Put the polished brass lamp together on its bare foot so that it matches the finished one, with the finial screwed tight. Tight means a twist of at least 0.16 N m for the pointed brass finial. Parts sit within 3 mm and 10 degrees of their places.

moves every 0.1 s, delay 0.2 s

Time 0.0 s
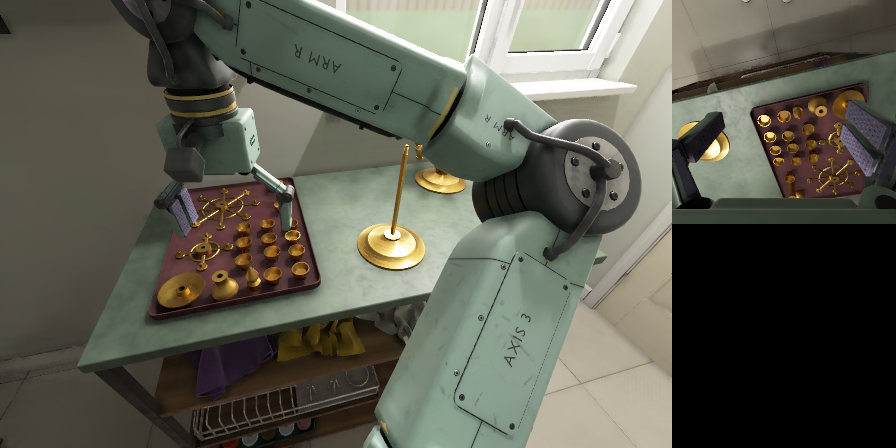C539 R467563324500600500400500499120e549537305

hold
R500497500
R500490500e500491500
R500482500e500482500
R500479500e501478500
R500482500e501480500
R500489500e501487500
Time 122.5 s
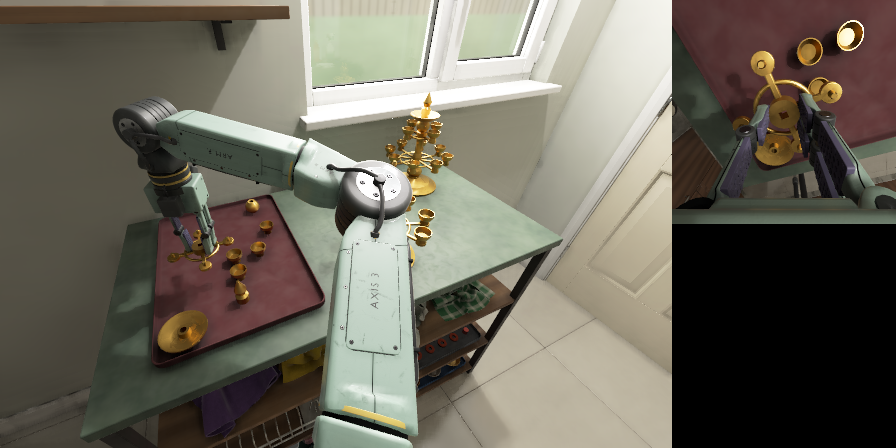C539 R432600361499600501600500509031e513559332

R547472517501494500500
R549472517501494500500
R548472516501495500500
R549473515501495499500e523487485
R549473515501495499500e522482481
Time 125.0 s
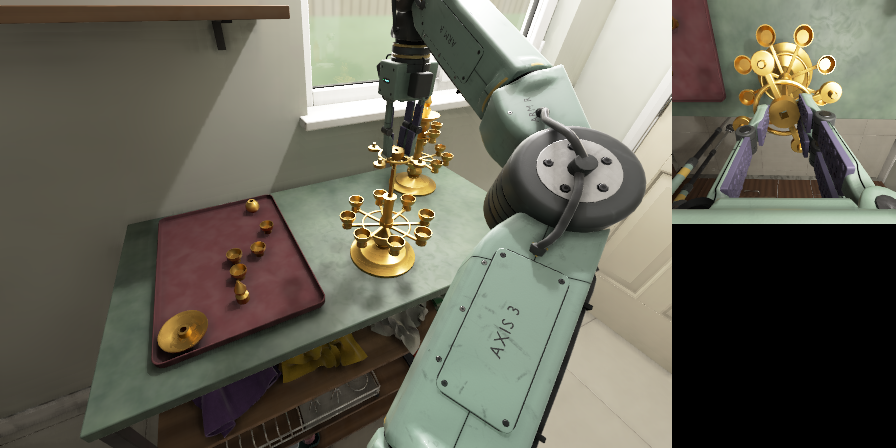C539 R532560384499600500591501541031e551539305

R500507500
hold
hold
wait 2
R500509500
R500521500
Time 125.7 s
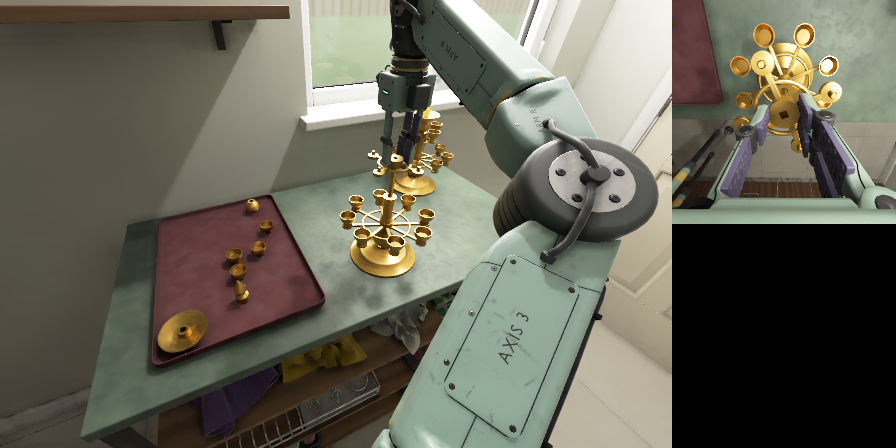C539 R532563384499600501591501541031e553541304

R500529500
R500529500
R500526500
R500522500
R500517500
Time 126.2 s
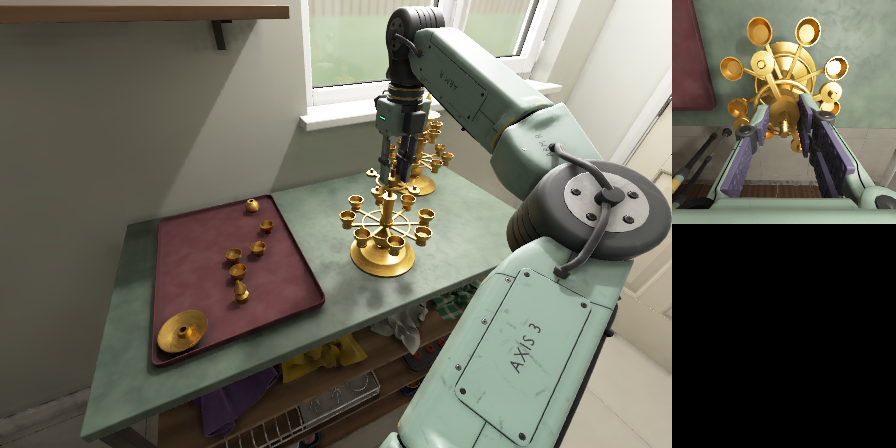C539 R532577384499600501591501541031e559547303

R500512500
R500506500
hold
hold
R500501500500500500521
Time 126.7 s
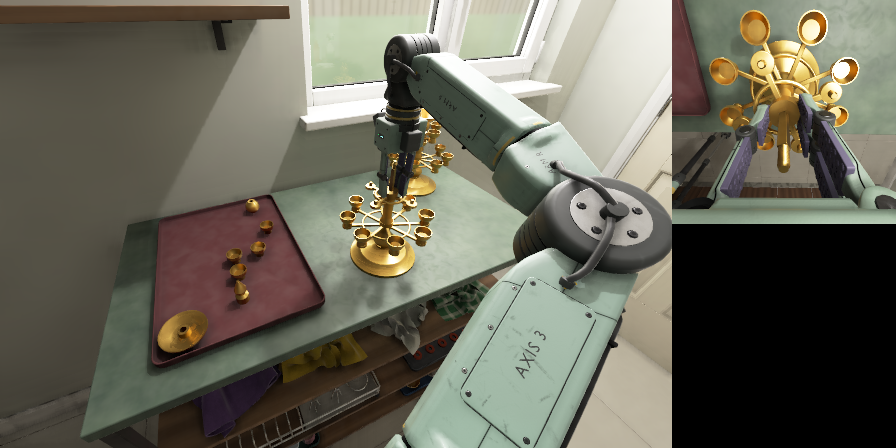C539 R532583384499600501591501541031e561550302

hold
hold
hold
hold
hold
R501494497
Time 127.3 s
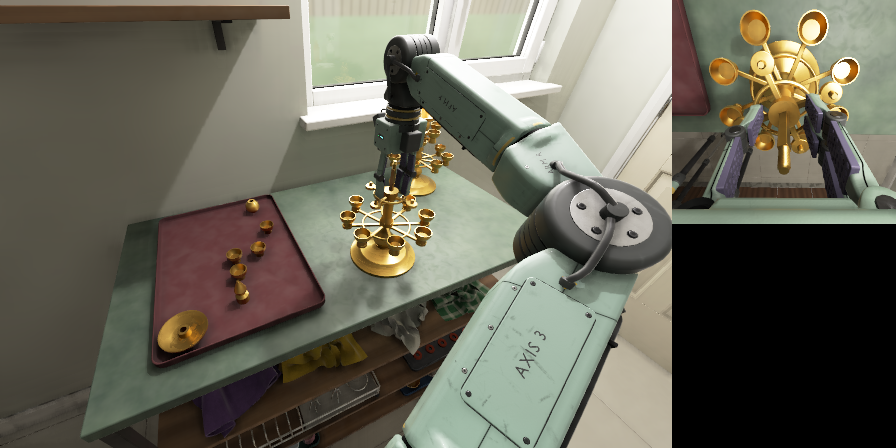C539 R532583384499600501591501541052e561550302

R504485492
R507479483
R508481473
R500486468502502501500
R483490470505505502500
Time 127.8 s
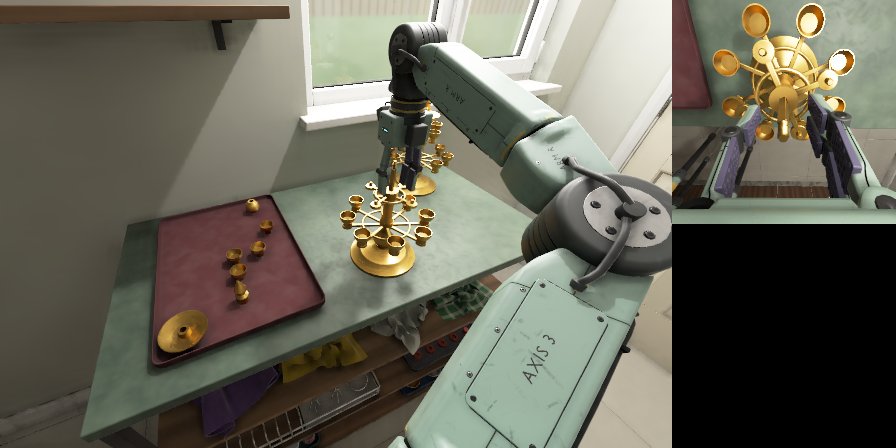C539 R533578380499600501591501541052e562547299

R465494479506507503500
R452498488507507503500
R448504499507506503500
R447508508507505503500e491509520
R450512516507504503500e488514528
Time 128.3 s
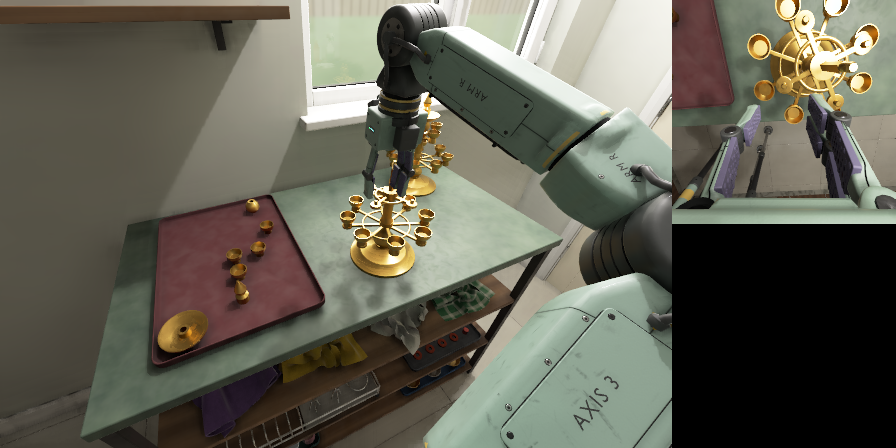C539 R522573368497599511594500533052e568543289

R451516523506503503500
R454517526506502502500e480512532
R457519528506502502500e479519534
R458521530506501502500e477516531
R459521532506501502500e475511527
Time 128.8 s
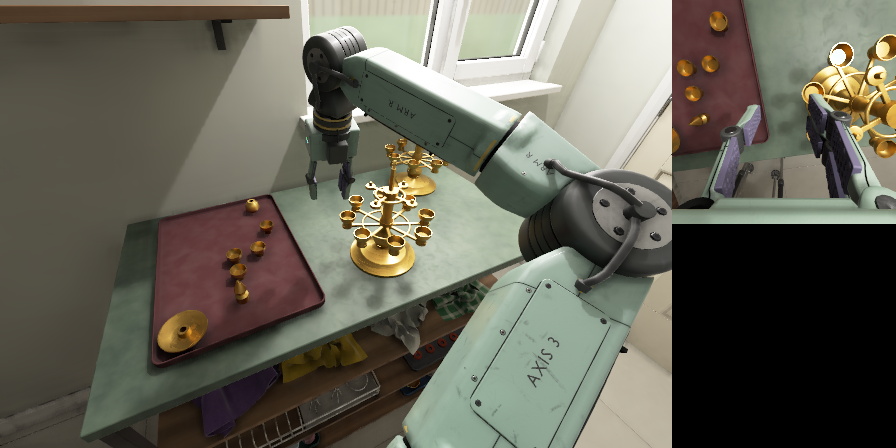C539 R495579376494597523596500526052e560548303

R460521533506501502500
R462522534505501501500
R463523535505500501500
R464522534506500501500
R464523535506500501500
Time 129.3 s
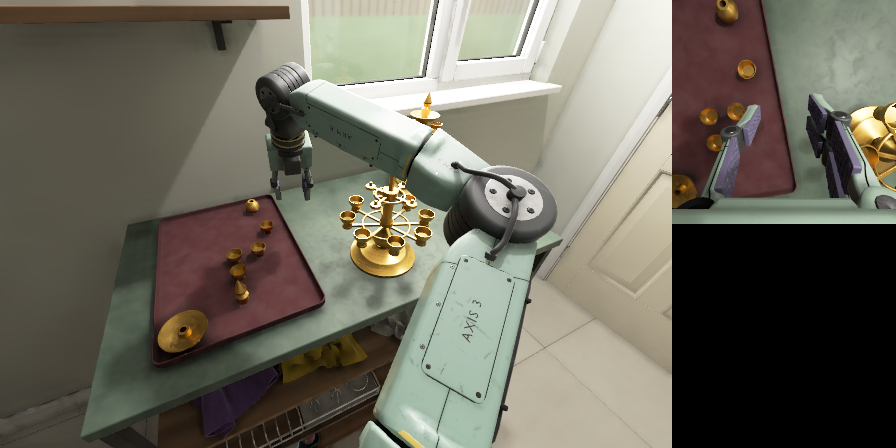C539 R473591393492595531597500524052e546554318

R464523536505500501500
R464523536505500502500
R465523536505500502500
R466524536505500501500
R466524536506500501500
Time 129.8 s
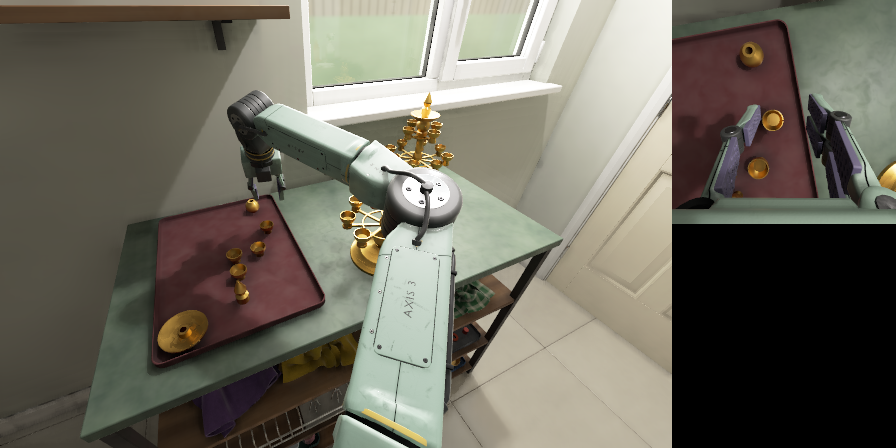C539 R454603412490592539597500524052e527561329

R469521533505500501500
R476516526504500500500
R486510517503500500500
hold
R500500503502500500500
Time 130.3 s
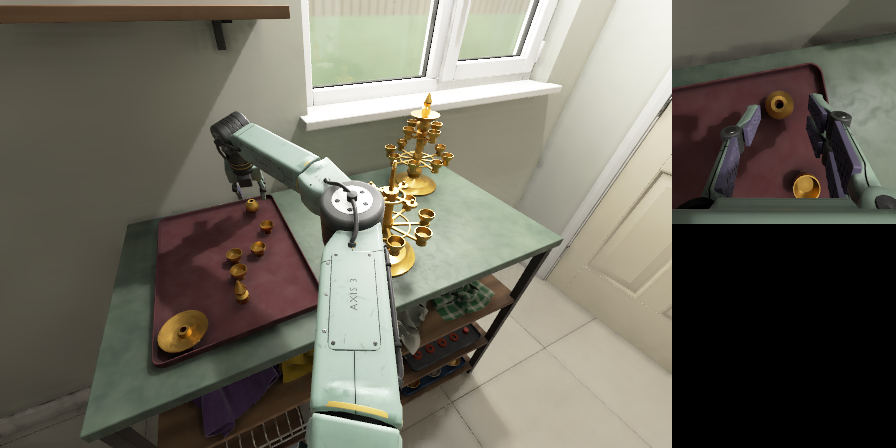C539 R438614429489589545597500524052e505569335

hold
R500500500
hold
R501503500
R501509501
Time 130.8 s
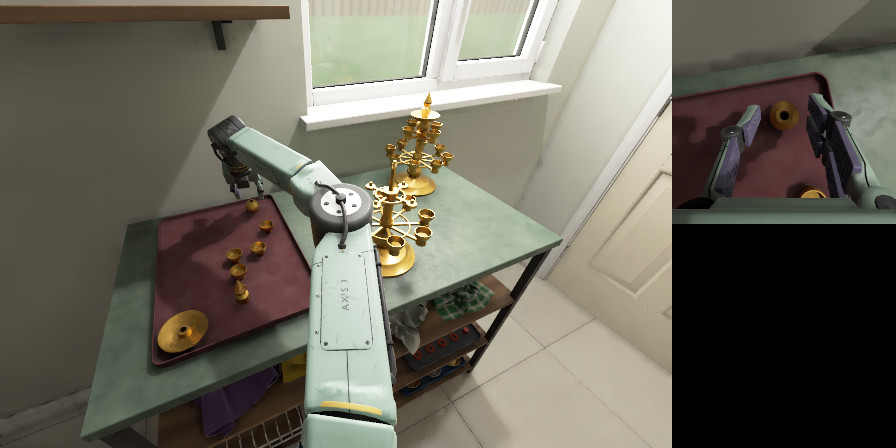C539 R436615431489588547597500524052e503570335

R500514501
R500517501
R500518500
R500518500
R500515500
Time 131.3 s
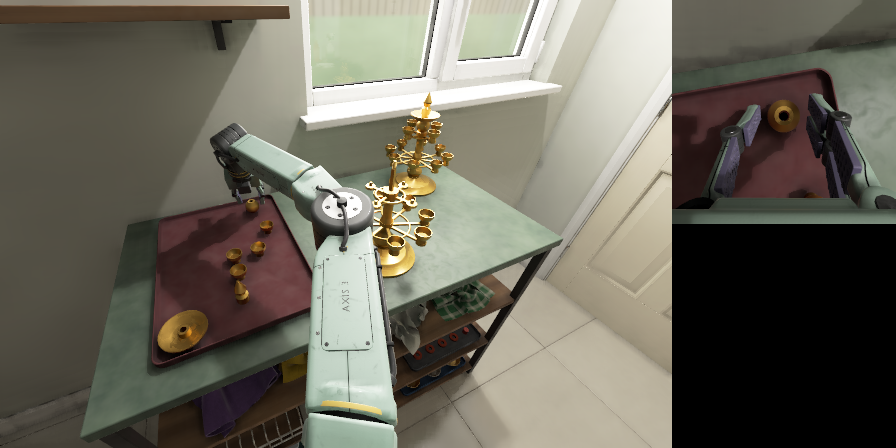C539 R436620431489588547597500524052e504573336

hold
hold
hold
hold
R500500500500500500479
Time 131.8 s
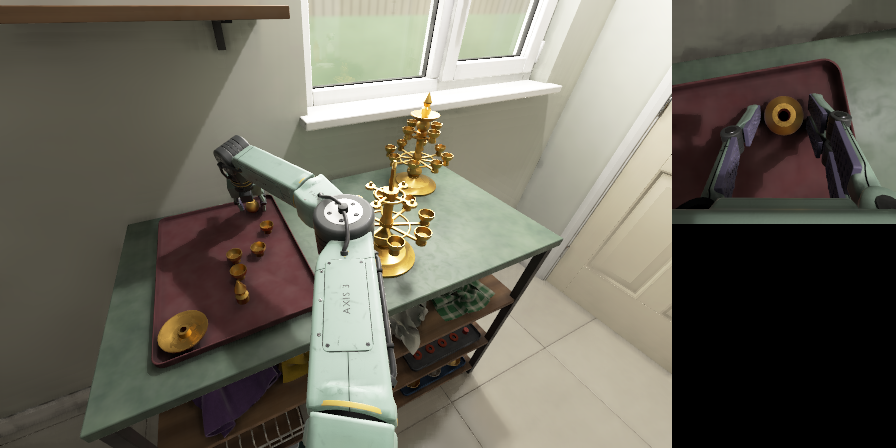C539 R436626431489588547597500524052e504575336

hold
hold
hold
hold
hold
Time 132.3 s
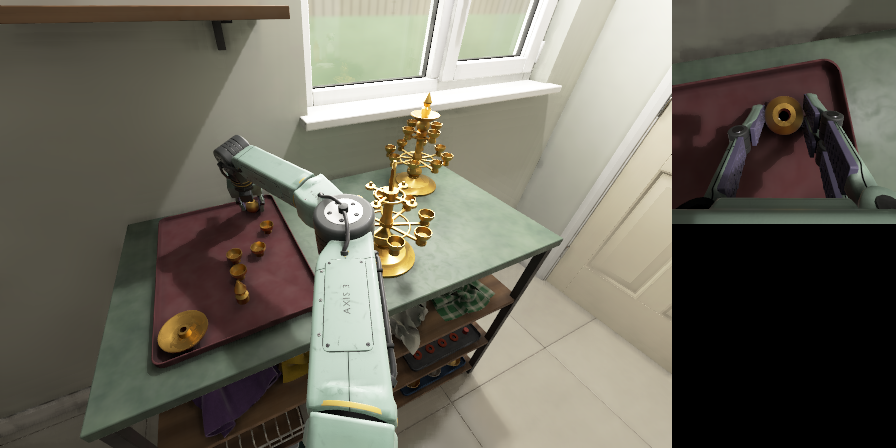C539 R436626431489588547597500524042e504575336

R500499500
R500491500
R500482500
R500477500
R500481500
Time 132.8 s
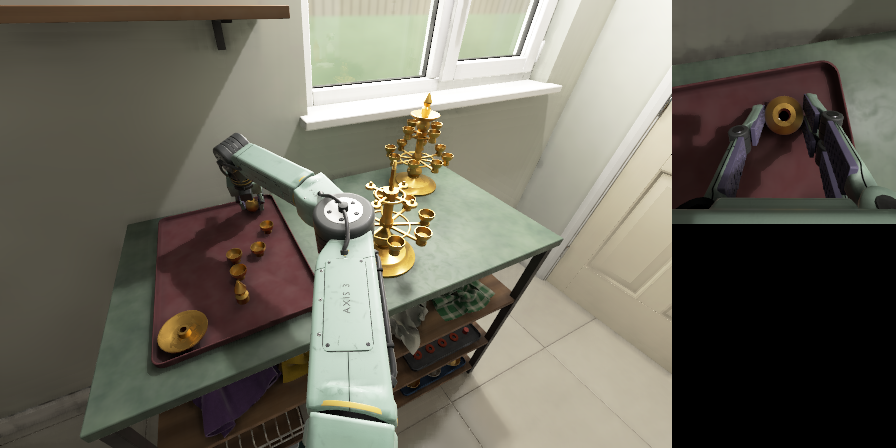C539 R436623431489588547597500524041e504575336

R500488500
hold
hold
hold
R510490494500501501500
R521480489
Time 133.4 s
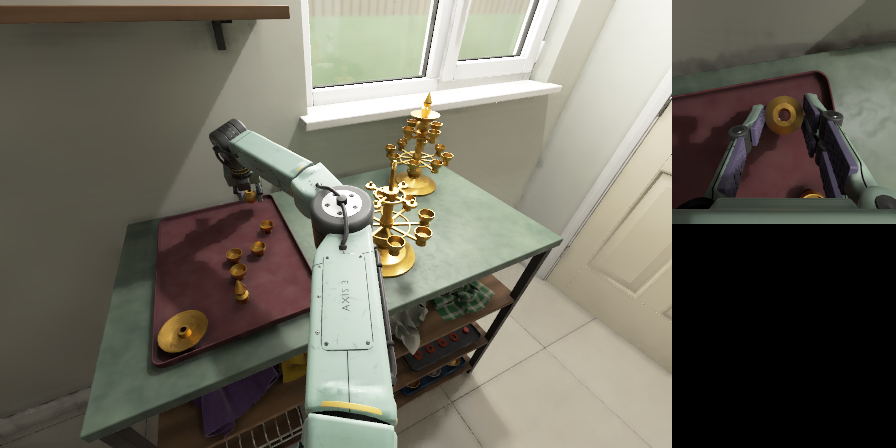C539 R436617431489588547597500524041e503571335

R532469484501502500500
R537465481500503500500
R540462480500504500500
R541461479500503500500
R540463480500503500500
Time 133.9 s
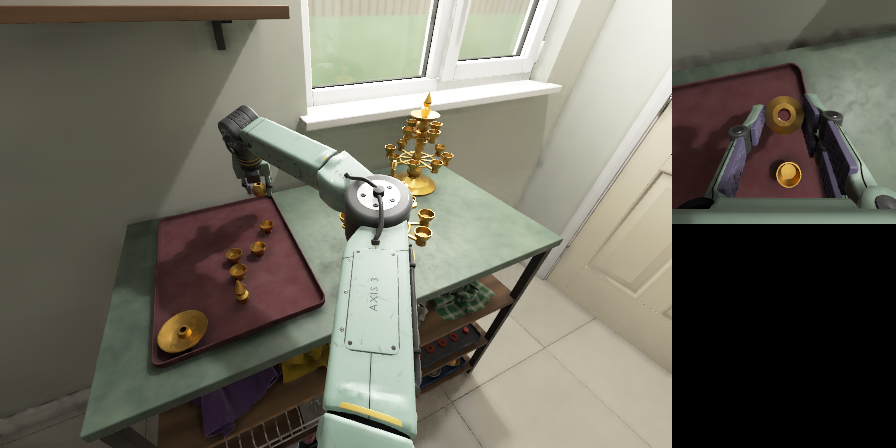C539 R448606425489587548598500521041e518564332

R541464480499504500500
R542463479499504500500
R541463479499503500500
R542464479500503499500e529495482
R543466479500504499500e528501483
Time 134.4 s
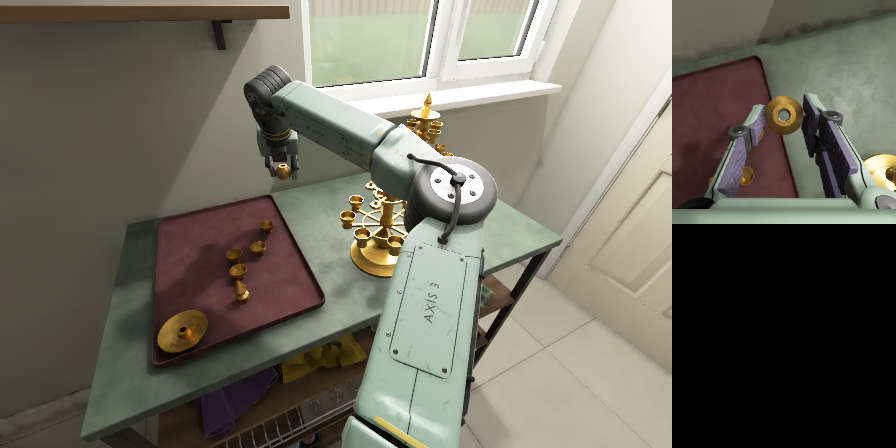C539 R471584412492587549599501514041e540551320

R545468479499504500500e526496481
R545469479499504500500
R547470477499505500500
R548473476499505500500
R550478476499505500500
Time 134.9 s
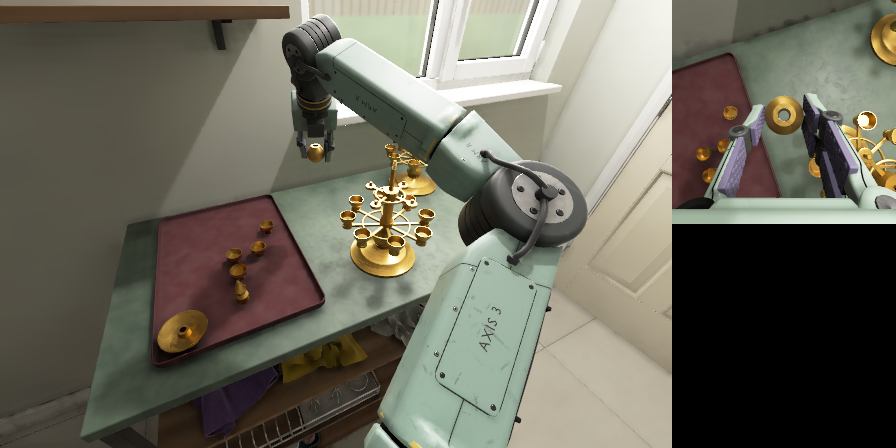C539 R494567401496587550600500508041e555549308

R550483476499504499500
R551489475498505499500
R549494476498505500500
R542499479499504500500
R533502484499503500500
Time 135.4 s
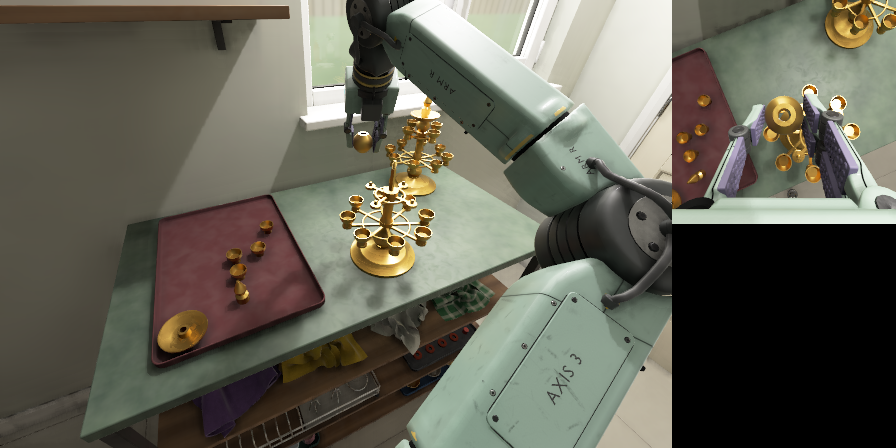C539 R518558389500587549600500500041e565547295

R517501492499502500500
R505500498
hold
hold
R500503500
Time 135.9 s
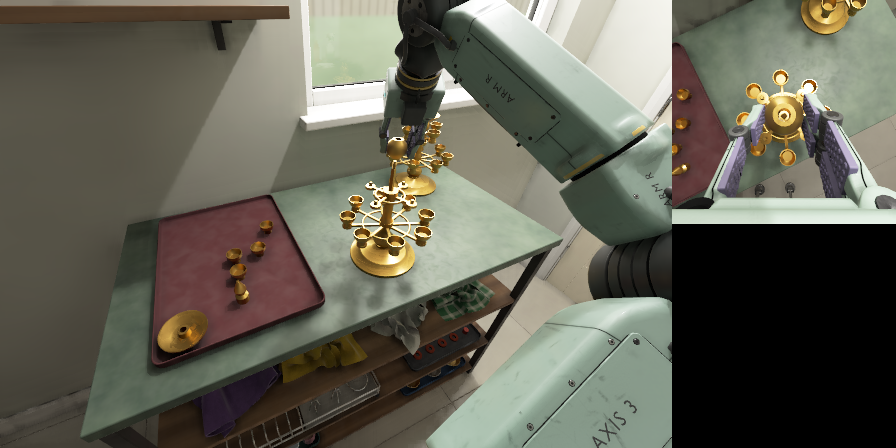C539 R532558382502588547600501495041e572549287

R500507500
R500510500
R500511500e504509501
R500507500
hold
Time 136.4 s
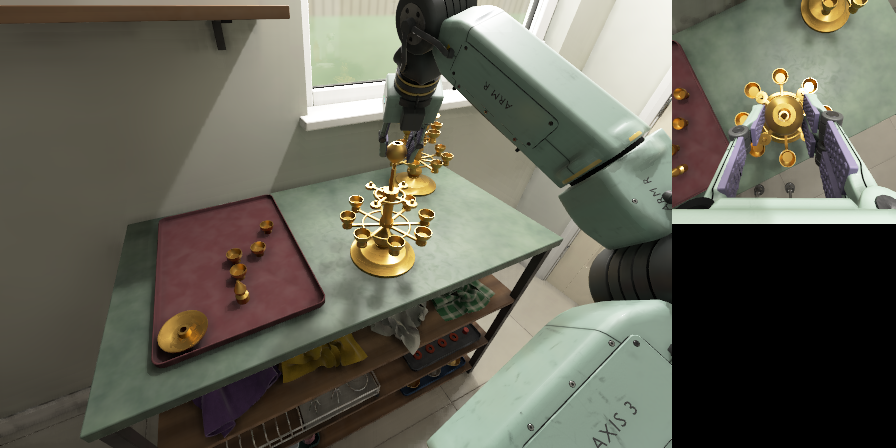C539 R532561382502588547600500495041e573550287

hold
hold
R500512500
R500524500
R500530500
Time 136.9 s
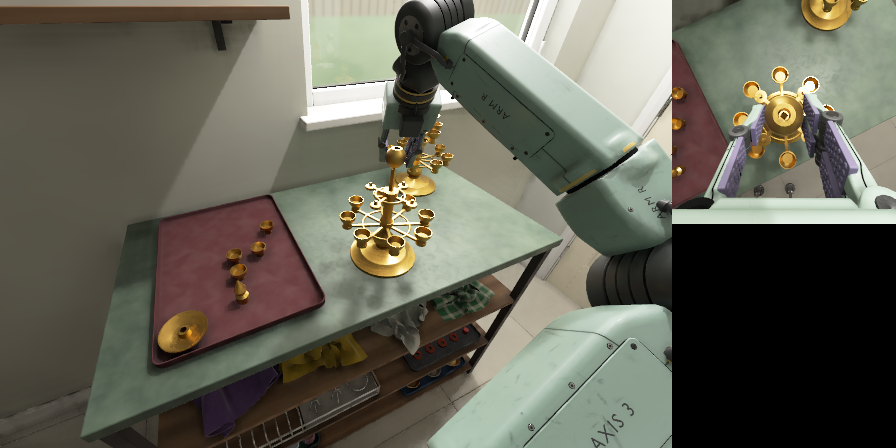C539 R532564383502588547600500495041e574553287

R500528499
R500522499
R500515500
R500507500
R500502500
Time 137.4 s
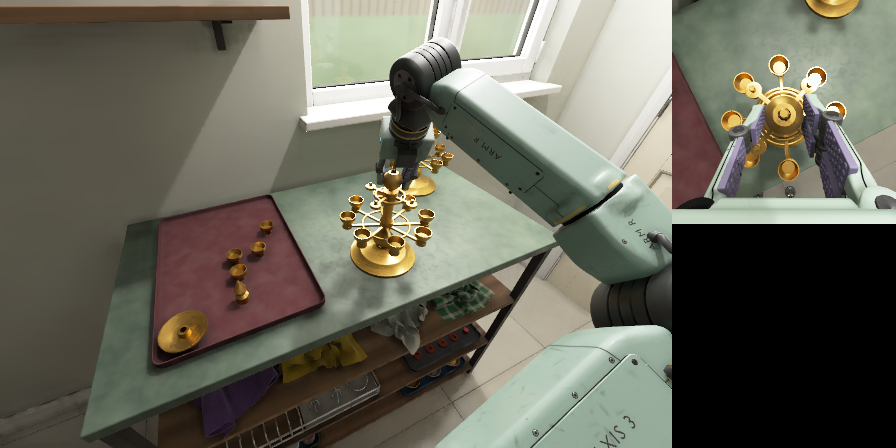C539 R532577382502588547600500495041e577558285

hold
hold
R500501500500500500515
R500501500500500500509
hold
hold
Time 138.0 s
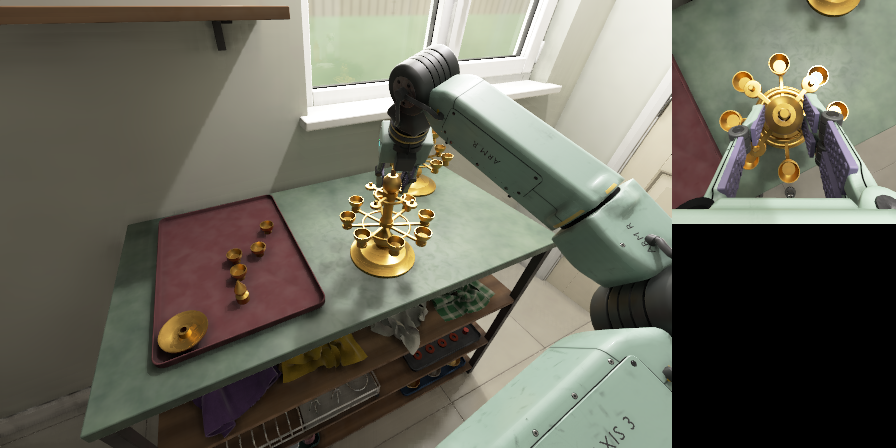C539 R532578383502588547600500495042e578559285

R500496495
R500489486
R498483477
R495480472
R486486473
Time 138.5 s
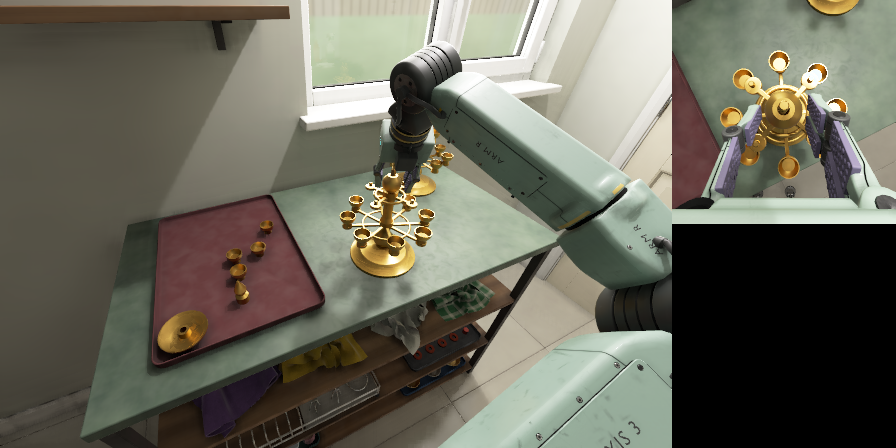C539 R531576380502588548600500495050e578559283

R473497477
R461508482
R454514484
R451517486
R450519488e487496522
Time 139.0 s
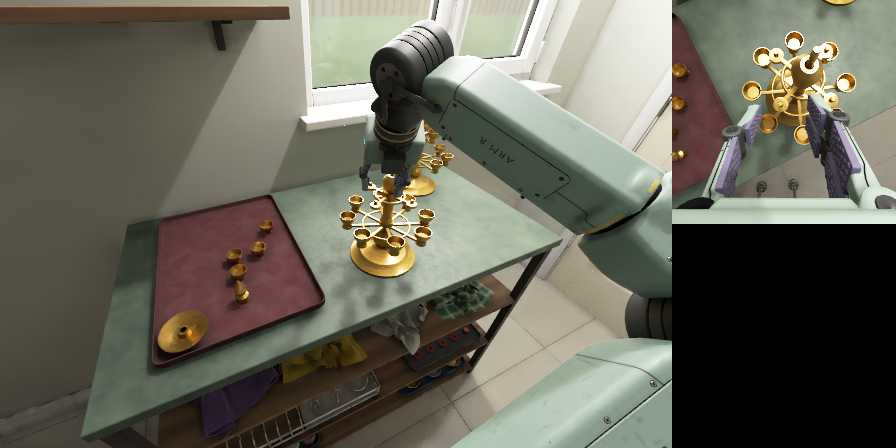C539 R521572367502588548600500495050e578554280

R450520491
R451521493500499500500
R452522495500498500500
R452523496e477510538
R452524498500498501500e472514541
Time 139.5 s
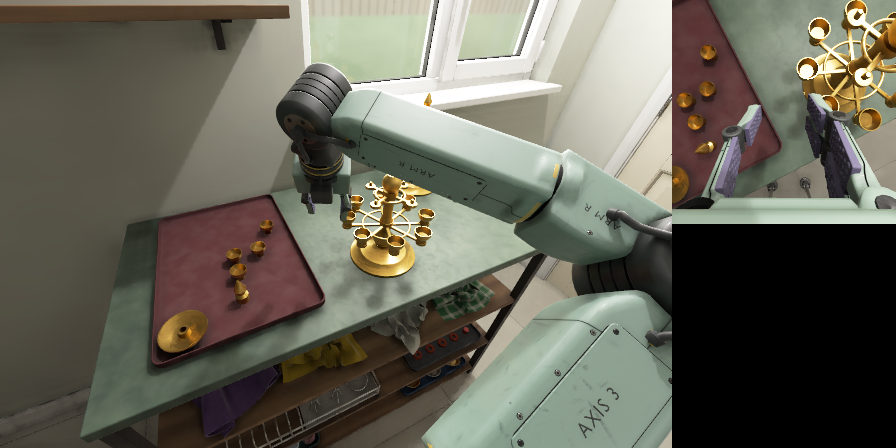C539 R494582361503588548600500495050e570550291

R451525499e470507536
R451525500500498500500
R452525501
R453526503501498500500
R454525503501498501500
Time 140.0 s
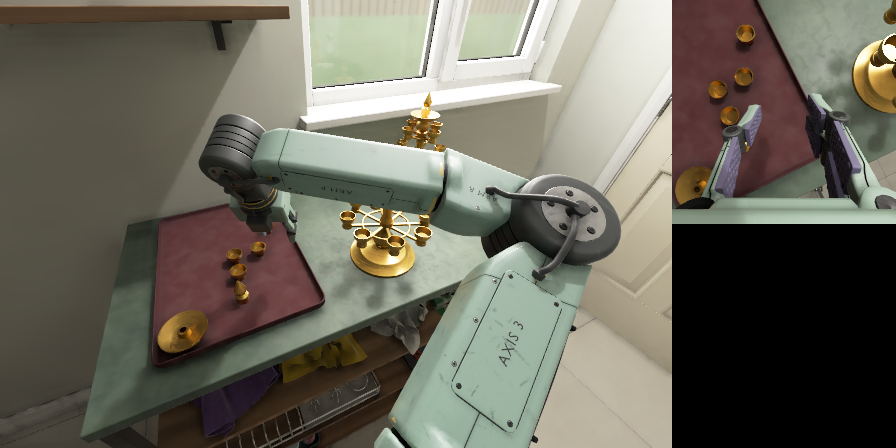C539 R466597361501588547600499498050e550552314

R459522502500498501500
R467519502
R479512502
R491505500
hold
